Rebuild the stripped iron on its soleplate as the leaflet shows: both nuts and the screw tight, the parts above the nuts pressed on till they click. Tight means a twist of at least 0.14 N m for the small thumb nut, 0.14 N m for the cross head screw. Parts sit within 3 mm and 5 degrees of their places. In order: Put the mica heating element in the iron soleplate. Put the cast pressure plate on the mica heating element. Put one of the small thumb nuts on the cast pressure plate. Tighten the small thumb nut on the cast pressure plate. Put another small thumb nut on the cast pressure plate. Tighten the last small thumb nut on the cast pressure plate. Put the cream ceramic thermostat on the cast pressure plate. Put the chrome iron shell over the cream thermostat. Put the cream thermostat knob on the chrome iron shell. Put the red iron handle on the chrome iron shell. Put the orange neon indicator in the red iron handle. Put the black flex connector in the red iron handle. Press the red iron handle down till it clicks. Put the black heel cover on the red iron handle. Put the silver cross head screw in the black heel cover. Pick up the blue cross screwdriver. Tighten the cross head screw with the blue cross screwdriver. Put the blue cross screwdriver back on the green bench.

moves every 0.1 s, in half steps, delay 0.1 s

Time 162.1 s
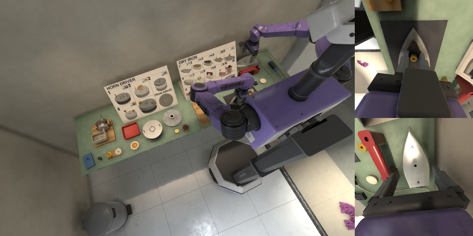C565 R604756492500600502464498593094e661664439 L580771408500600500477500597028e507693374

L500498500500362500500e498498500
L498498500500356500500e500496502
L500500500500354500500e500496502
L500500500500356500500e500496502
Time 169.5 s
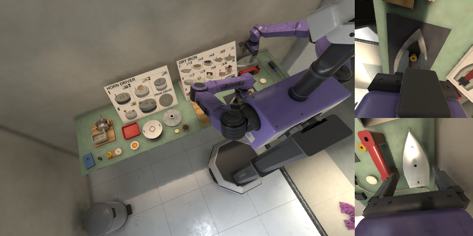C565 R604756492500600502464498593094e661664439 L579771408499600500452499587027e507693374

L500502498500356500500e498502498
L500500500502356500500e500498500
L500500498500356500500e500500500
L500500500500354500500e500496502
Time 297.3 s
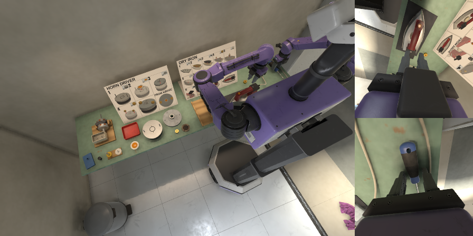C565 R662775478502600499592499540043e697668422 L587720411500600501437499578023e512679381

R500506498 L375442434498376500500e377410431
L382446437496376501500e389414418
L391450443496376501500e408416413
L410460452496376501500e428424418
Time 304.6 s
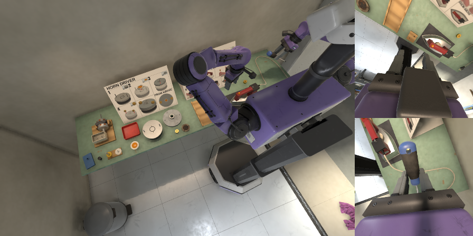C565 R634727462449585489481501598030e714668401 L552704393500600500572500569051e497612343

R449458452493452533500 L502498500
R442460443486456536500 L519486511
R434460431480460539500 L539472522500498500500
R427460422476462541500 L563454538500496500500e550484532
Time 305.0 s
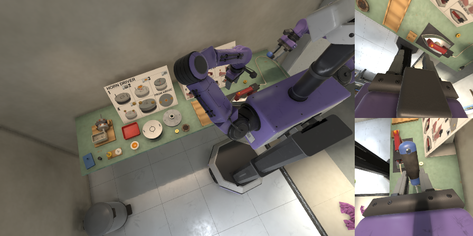C565 R624720452439572468454500589030e712666405 L554703394500600500572500569051e497611343

R428462416471466542500 L582442549500496500500e561484540
R428466414469470542500 L589434554500494500500e569484541
R431470412465474541500 L591434554e575486540
R434474413463480541500 L593438555500494498500e579490538
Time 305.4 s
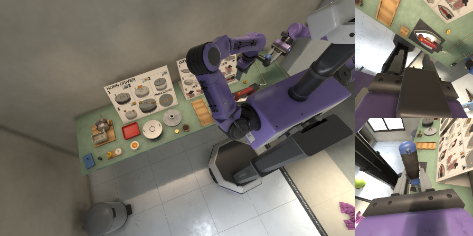C565 R611713437433548444436500577030e708663411 L568693403500600500570500571051e508608350

R442478414461484541500 L597446553e583496539
R451482424466488537500 L604464550502494498500e589504542
R461484437471490530500 L606482545e592512545
R474490456479492521500e483514520 L599500538502494500500e585520541
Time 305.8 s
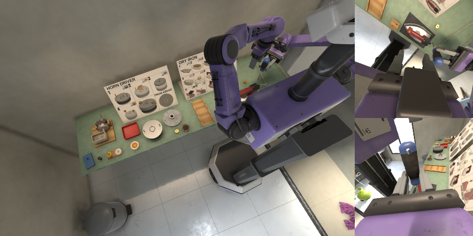C565 R601709423431518430429500570030e703663417 L585684412500600500568500574051e523607357

R484494471486496512500 L582510531
R490498484493498507500 L559510523
L538506516
L517502507
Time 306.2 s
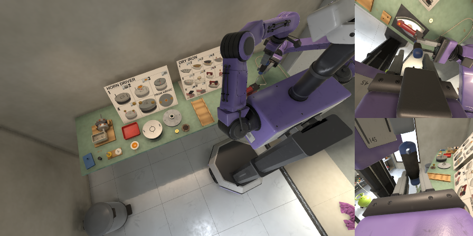C565 R598708418432507427427500568030e700665420 L599685418499600500566500575051e537611364

L506502503500498498500
hold
hold
hold
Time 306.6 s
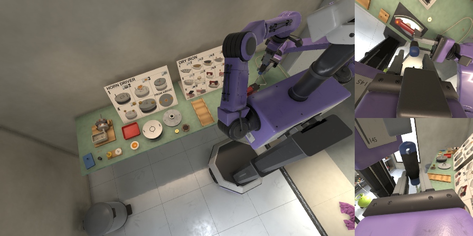C565 R598708418432507427427500568030e700665420 L601685418500600500566500575051e539612365

L500516500
L500530502500500502500
R500498500 L498544502
L500544502
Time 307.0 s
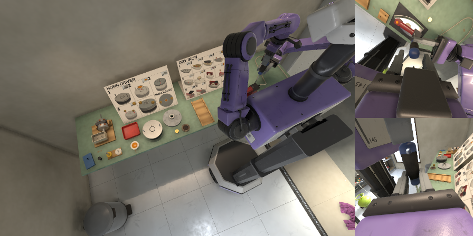C565 R598708418432507427427500568030e700665420 L601687418500600500566500575051e539612365

L498546500
L500542500e500514514
L498536498
L498526500
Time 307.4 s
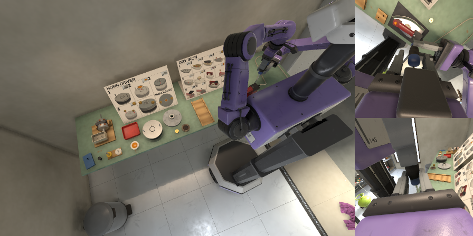C565 R598707418432507427427500568030e700665420 L601696419499600500566501575051e540614368

L498516500
L500506500
hold
hold
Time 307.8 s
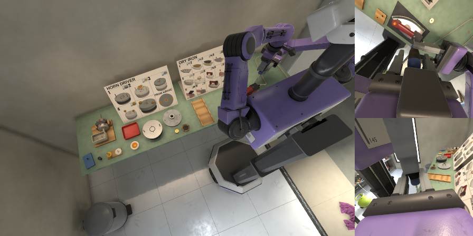C565 R598707418432507427427500568030e700665420 L600699419499600500566501575051e540615369

L500498500502500500460
L500498500500500500460
L500500500500500500463
hold
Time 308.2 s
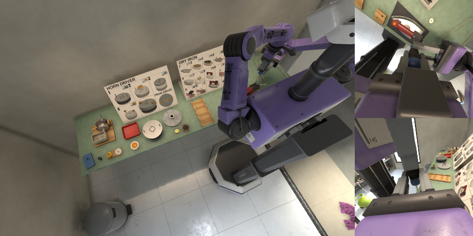C565 R598707418432506427427500568030e700665420 L601699419499600500566500575028e541615369

hold
hold
R500500500500500500514
R500500500500500500513
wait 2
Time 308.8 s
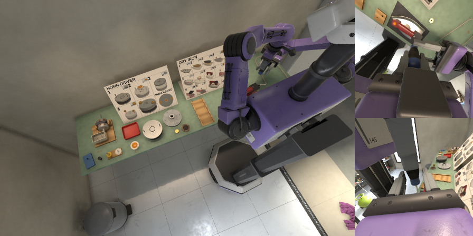C565 R598707418432507427427500568043e700665420 L601699419499600500566500575028e541615369

R509498507
R524496526
R541504547
R555518563
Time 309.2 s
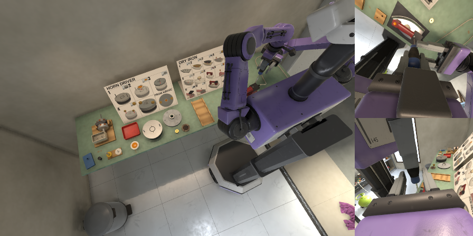C565 R600707419432507427427500568043e701665419 L600699419499600500566500575028e541615369

R557536563
R551548552
R535548536
R521538521
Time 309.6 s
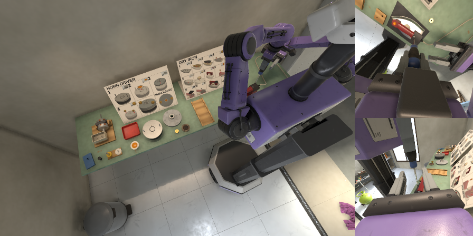C565 R610713431432506427427500568043e699665420 L601699419499600500566500575028e541615369

R510524512
R505512505
hold
hold
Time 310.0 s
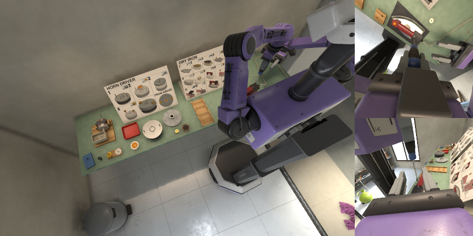C565 R612717433432506427427500568043e697667422 L601699419499600500566500575028e541615369

hold
L498510498500492500500e495508507
L498520498500484500500e492514513
L496528497500476500500e494514513
L496530497500476500500e496514512
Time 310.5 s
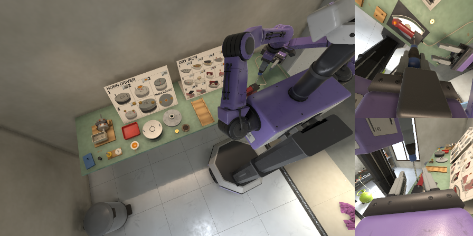C565 R612717433432507427427500568043e697667422 L600701419499600500561500579028e540616370

L498524498502480500500e494514511
L500516498502486500500e492514511
L500506500
hold
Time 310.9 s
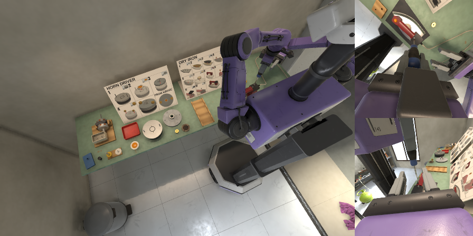C565 R612717433432506427427500568043e697667422 L600705418499600501551500586028e539619372

hold
hold
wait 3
L500506498500500500505
L500514498
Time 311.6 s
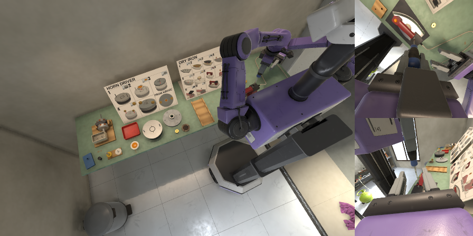C565 R612717433432506427427500568043e697667422 L600706418499600501551500586028e538619372

L500520498
L500518500500504500500
L500510500500522500500
L500508498500546500500
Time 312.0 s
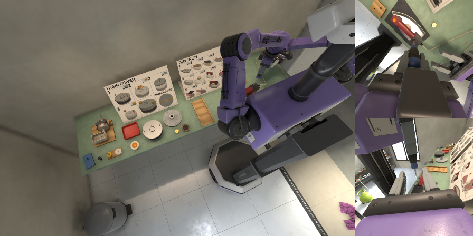C565 R612717433432506427427500568043e697667422 L600708418499600501551500586029e539620373

L498508498500582500500e472532522
L498508500498612500500e461544528
L498506500498632500500e456556534
L498506500498638502500
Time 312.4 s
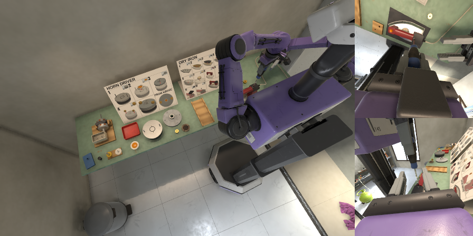C565 R612717433432507427427500568043e697667422 L601708418499600502582500557029e535624375

L500506500498640502500e463564531
L500508500498640502500
L498508500498640502500e468570525
L498508500498640500500e470568522
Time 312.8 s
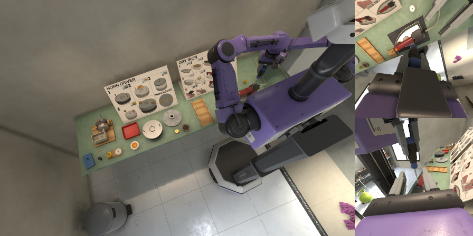C565 R612717433432507427427500568043e697667422 L601708418500600502594501466029e529634380

L498508500498640500500e475572520
L498508500498640502500e481568517
L498508500498640502500e486566514
L498508500498640502500e492568513
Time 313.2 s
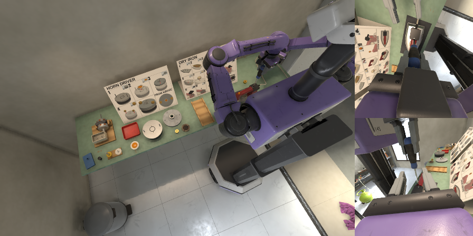C565 R612717433432507427427500568043e697667422 L602708417501600501536501407029e524645384

L498508500498640502500e491568509
L498508500498640500500e493566507
L498508500498640500500e497564506
L500508500498638500500e503566507
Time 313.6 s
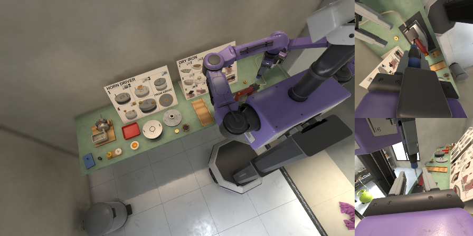C565 R612718433432507427427500568043e697667422 L601708417501600500454501411029e522656385

L500508500498638500500e506566503
L500508500498640500500e510564502
L500508500498640500500e514562500
L498506498498640500500e516562498
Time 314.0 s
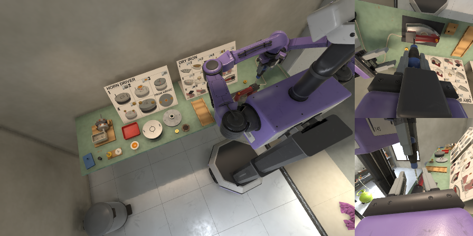C565 R612717433432507427427500568043e697667422 L601708417500600500406500466029e523666386

L498506500498640500500
L498506500498640500500
L500506500498640500500e512528498
L500506500498636500500e507520497
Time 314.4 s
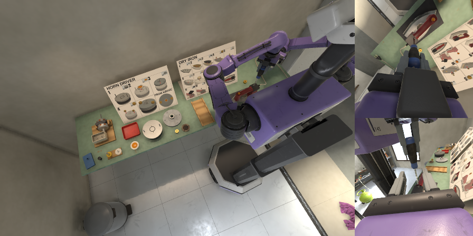C565 R612717433432507427427500568043e697667422 L600708417499600500413499549029e526675386

L500506500498614500500e504502501
L500506500498584500500
L500506500498548500500
hold
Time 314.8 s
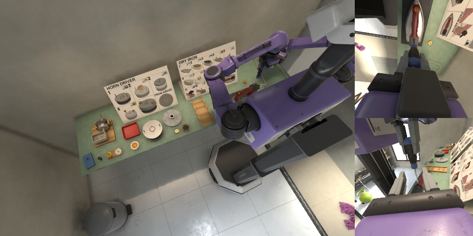C565 R612717433432507427427500568043e697667422 L600708418499600500466499594028e527676386

L498506498498508500500
hold
hold
L500496500498494500500
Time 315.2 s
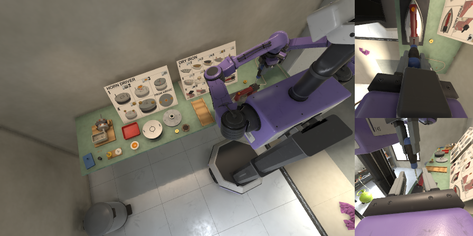C565 R612717433432507427427500568043e697667422 L600708418499600501475499597029e527677385

L500486500498484500500
L500484498498462500500
L500488498500438500500
L498496498502406500500e486456502
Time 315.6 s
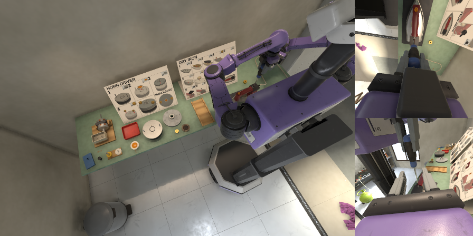C565 R612718434432506427427500568043e697667422 L600706418499600499462500593029e527674386

L498498500502382500500
L498498500500366500500e488444502
L500498500500362500500
L500498500500360500500e492444497
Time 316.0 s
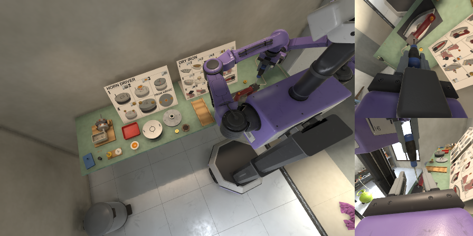C565 R612717433432506427427500568043e697666423 L600706417499600499410500545029e524665386

L500498500500360500500
L500500500500360500500e499446494
L500498500500360500500
L500500500500360500500e502440488
